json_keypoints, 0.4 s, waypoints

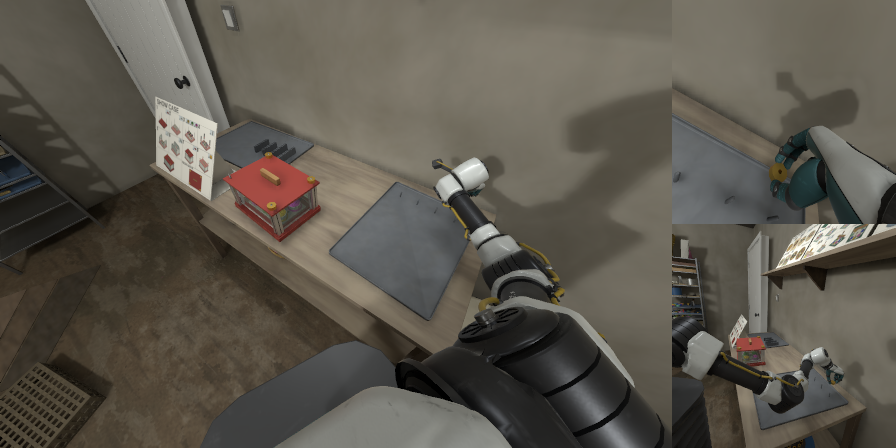R 420 -719 79, 4 -10 -99, 34 -93 11, 22, tips 15 28 124, 24 65 126, 7 65 125, -10 42 59, -21 40 54. Base. Camera 75 -43 638, 58 -30 -76, -45 -89 1
{"arm": {"points": [415.3, -707.4, 198.4, 412.5, -699.8, 76.8, 427.0, -738.9, 81.3], "thumb": [15.2, 28.1, 124.5], "index": [24.3, 65.3, 125.8], "middle": [6.7, 64.7, 125.3], "ring": [-10.1, 41.8, 59.3], "little": [-21.1, 40.4, 53.9]}, "base": [0.0, 0.0, 0.000]}

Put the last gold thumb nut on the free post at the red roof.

{"arm": {"points": [468.0, -610.4, 210.7, 467.2, -609.1, 90.0, 481.1, -631.8, 92.6], "thumb": [15.8, 32.6, 123.4], "index": [23.9, 63.0, 125.4], "middle": [6.5, 61.4, 124.2], "ring": [-10.2, 42.0, 59.2], "little": [-20.7, 40.3, 53.9]}, "base": [0.0, 0.1, 0.000]}
